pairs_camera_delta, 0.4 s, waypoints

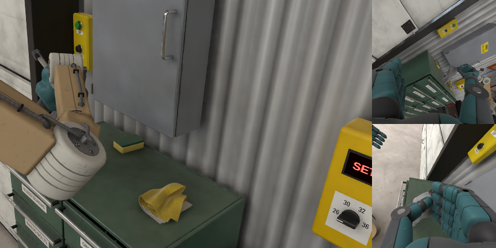R -381 -63 1096, -38 25 89, 71 -55 45, 0, tips 0 -16 178, 43 6 182, 14 6 182, -14 6 182, -43 5 182. L -893 -23 1175, 88 -8 47, 33 -59 -73, 156, tips 0 96 180, 43 -93 184, 14 -93 184, -14 -93 184, -43 -93 184. Camera 634, 9 -91 -40

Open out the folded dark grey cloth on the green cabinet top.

R: position x=-1 y=-9 z=-1 rotation rx=+11.5 ry=+4.3 rz=-9.7 thumb thumb_x=+0 thumb_y=+10 thumb_z=-4 index index_x=+0 index_y=-4 index_z=-2 middle middle_x=+0 middle_y=-4 middle_z=-2 ring ring_x=+0 ring_y=-4 ring_z=-2 little little_x=+0 little_y=-4 little_z=-2 | L: position x=+0 y=+0 z=+0 thumb thumb_x=+0 thumb_y=+0 thumb_z=+0 index index_x=+0 index_y=+1 index_z=+0 middle middle_x=+0 middle_y=+1 middle_z=+0 ring ring_x=+0 ring_y=+1 ring_z=+0 little little_x=+0 little_y=+1 little_z=+0
